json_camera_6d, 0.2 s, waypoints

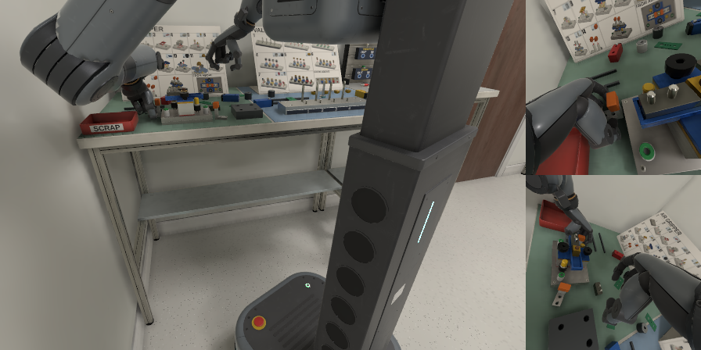R -120 -338 860, -2 88 48, -92 -21 34, 21, tips 17 21 108, 26 72 109, 6 44 75, -13 40 67. L -348 -182 860, 25 82 52, 48 36 -80, 4, tips 16 -31 107, 25 -58 108, 6 -45 63, -14 -43 56. Base. Camera 1104, 1 -88 -48
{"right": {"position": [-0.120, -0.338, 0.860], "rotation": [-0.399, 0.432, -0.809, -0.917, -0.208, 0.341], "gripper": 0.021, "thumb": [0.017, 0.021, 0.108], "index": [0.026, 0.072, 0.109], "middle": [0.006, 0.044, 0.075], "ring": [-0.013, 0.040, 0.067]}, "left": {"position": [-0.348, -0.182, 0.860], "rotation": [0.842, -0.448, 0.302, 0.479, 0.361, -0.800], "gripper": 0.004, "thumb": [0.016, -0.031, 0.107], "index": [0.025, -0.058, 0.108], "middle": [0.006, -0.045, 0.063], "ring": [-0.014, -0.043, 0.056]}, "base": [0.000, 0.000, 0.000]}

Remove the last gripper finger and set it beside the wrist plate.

{"right": {"position": [-0.121, -0.338, 0.860], "rotation": [-0.399, 0.432, -0.809, -0.917, -0.207, 0.342], "gripper": 0.020, "thumb": [0.017, 0.021, 0.108], "index": [0.026, 0.072, 0.109], "middle": [0.006, 0.044, 0.075], "ring": [-0.013, 0.040, 0.067]}, "left": {"position": [-0.349, -0.179, 0.861], "rotation": [0.840, -0.449, 0.304, 0.480, 0.356, -0.802], "gripper": 0.009, "thumb": [0.016, -0.027, 0.107], "index": [0.025, -0.061, 0.108], "middle": [0.006, -0.045, 0.063], "ring": [-0.013, -0.042, 0.056]}, "base": [0.000, 0.000, 0.000]}
